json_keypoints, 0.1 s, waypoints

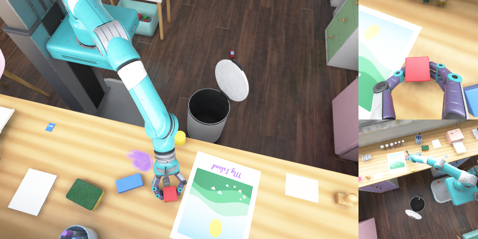R 505 -502 786, 23 -59 -78, -93 -37 0, 36, tips 0 -26 122, 10 24 123, -10 24 123. Camera 567 -617 1516, -12 44 -89, 97 25 0
{"arm": {"points": [477.4, -431.7, 879.1, 531.0, -492.1, 785.9, 478.8, -512.7, 786.1], "thumb": [0.0, -26.4, 122.3], "index": [9.7, 24.2, 123.3], "middle": [-9.7, 24.1, 123.3]}}

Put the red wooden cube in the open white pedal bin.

{"arm": {"points": [473.1, -423.2, 928.2, 519.0, -486.2, 834.7, 481.8, -500.9, 835.0], "thumb": [0.0, -3.7, 115.1], "index": [9.7, 6.8, 118.2], "middle": [-9.7, 6.8, 118.2]}}
